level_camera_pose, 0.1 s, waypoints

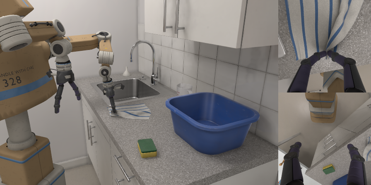R -307 370 910, 0 100 0, 35 0 93, 126, tips 0 -74 146, 0 74 147. L -154 537 1215, 14 99 4, 25 0 -97, 0, tips 0 15 145, 0 -1 144. Camera 567, 0 34 94, 100 1 0
R423592477500600500535500593126t500500500i500500500 L461634554514599504525500403000t500500500i500500500

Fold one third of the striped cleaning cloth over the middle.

R423592478500600500536500593126 L461635554514599504525500403000t500489496i500515492
